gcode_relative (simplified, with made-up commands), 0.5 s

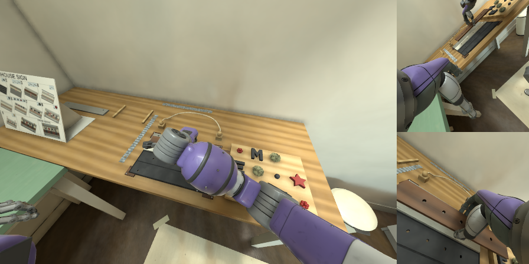R 491 45 64, 14 -4 -99, 95 -26 15, 46, tips 14 11 124, 24 72 125, 6 72 125, -10 43 56. L 191 458 108, 0 0 -100, -86 50 0, 96, tips 15 12 123, 21 -106 124, 4 -106 125, -13 -107 122. Base. Head 0 47. Camera 162 0 501, 69 0 -73, 0 -100 0

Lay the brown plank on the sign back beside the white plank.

T1 G91 G1 X-27.0 Y46.7 Z-0.3 A-0.3 B-0.9 C0.3 S30.8
